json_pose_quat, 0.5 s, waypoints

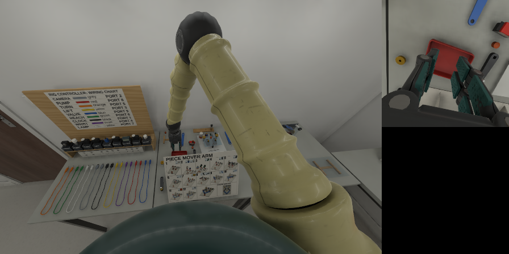R 682 46 111, 0 0 -100, 0 -100 0, 34. Base. Head -5 45. Camera 132 -8 854, 70 -6 -71, -9 -100 0
{"arm": {"position": [0.682, 0.046, 0.111], "rotation": [0.001, 1.000, -0.002, -0.001], "gripper": 0.034}, "base": [0.000, 0.000, 0.000], "head": [-0.089, 0.785]}

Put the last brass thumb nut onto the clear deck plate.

{"arm": {"position": [0.630, 0.141, 0.091], "rotation": [-0.003, 1.000, -0.016, -0.002]}}
